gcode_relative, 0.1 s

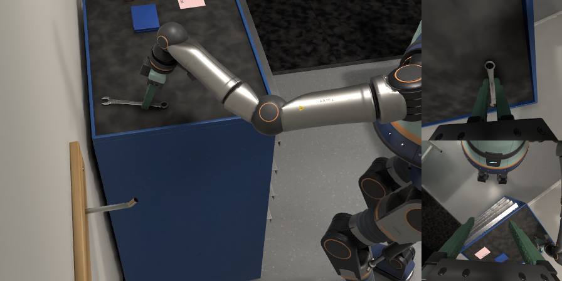R 348 11 1314, 0 0 -100, 0 100 0, 80. L 631 411 975, 30 15 -94, -46 89 -1, 12. Camera -133 1208 2075, 38 -54 -75, -82 -57 -1

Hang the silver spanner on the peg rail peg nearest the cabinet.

T2 G91 G1 X-0.3 Y-0.2 Z9.7 A0.0 B0.0 C0.0 S0.4
